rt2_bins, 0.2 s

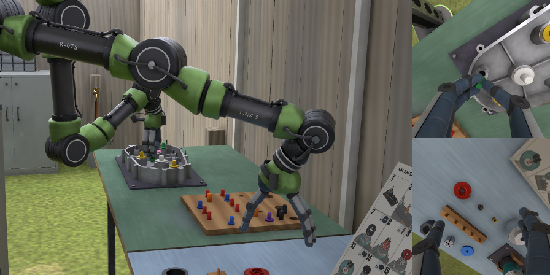R 706 -236 134, 0 -1 -100, 94 -34 0, 126, tips 0 -75 146, 12 74 147, -12 74 147. L 290 521 109, -2 -7 -100, 23 97 -7, 0, tips 0 10 145, 12 -6 147, -12 -9 146. Base. Camera 668 -1392 567, -10 97 -20, 99 11 3

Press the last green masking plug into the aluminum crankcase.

0 128 128 128 128 128 128 0 128 128 128 128 128 128 128 128 128 128 128 123 128 130 129 255 128 128 128 128 128 128 128 128 128 128 128 128
